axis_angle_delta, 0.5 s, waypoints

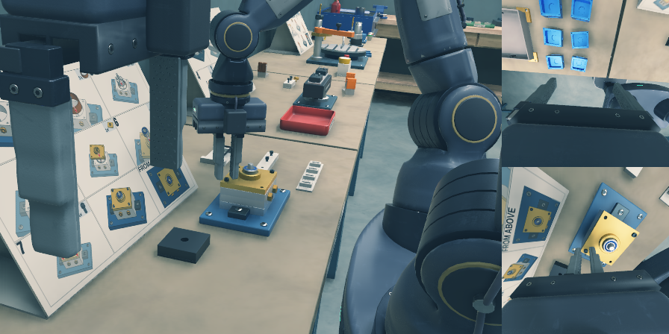R 403 -133 81, -1 2 -100, -84 -55 0, 15. L 303 385 283, 0 0 -100, 0 -100 0, 110. Base. Camera 167 624 402, 23 -90 -36, -96 -27 7

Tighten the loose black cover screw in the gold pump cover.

right position: 0.0 0.0 0.2; rotation: 0.00 0.00 1.00 62.4
left position: 0.0 0.0 0.0; rotation: 0.66 -0.75 0.01 0.1
base: 0.0 0.0 0.0
